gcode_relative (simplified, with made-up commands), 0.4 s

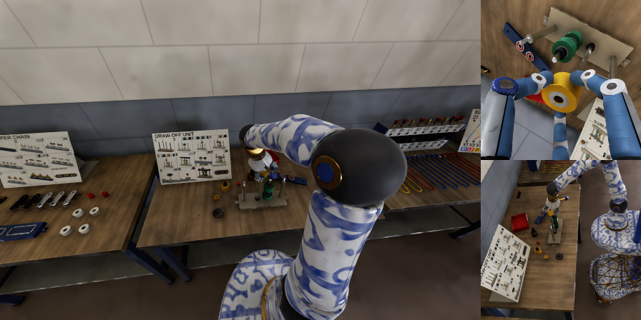R 486 2 1102, 20 -31 -93, 15 95 -29, 41, tips 0 -19 146, 16 12 147, -41 22 150. Base. Camera 23 145 1620, 73 -6 -68, -8 -100 0

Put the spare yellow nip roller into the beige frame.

G91 G1 X0.0 Y8.4 Z-15.0 A0.0 B0.0 C0.0 S25.7
